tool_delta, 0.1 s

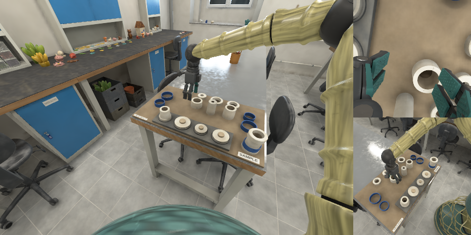R 85 416 678, 0 100 0, 47 -1 88, 83. Base. Camera 1401, 0 67 74, 100 0 0

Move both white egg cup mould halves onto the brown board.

R523454493500500500494 B500500500
